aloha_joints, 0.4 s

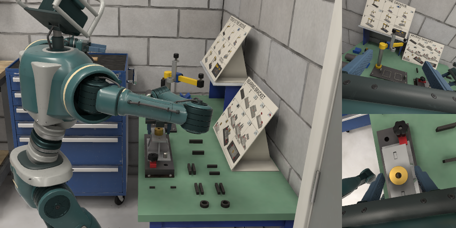R joints 81 48 -95 127 -114 58 25, 395 -69 115, 25 41 -88, 86 -51 1, 66. L joints -1 38 56 126 -84 77 -18, 386 400 357, 87 -48 -12, -47 -88 8, 110. Torso joints 412. Base. Camera -418 -1258 750, 55 75 -36, 82 -58 4
[-0.023, 0.656, 0.970, 2.201, -1.473, 1.342, -0.318, 1.00, 1.406, 0.830, -1.649, 2.210, -1.991, 1.015, 0.428, 0.60, 0.412, 0.000, 0.000, 0.000]

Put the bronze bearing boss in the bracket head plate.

[-0.023, 0.656, 0.970, 2.201, -1.473, 1.342, -0.318, 1.00, 1.411, 0.831, -1.646, 2.212, -1.984, 1.019, 0.428, 0.73, 0.412, 0.000, 0.000, 0.000]
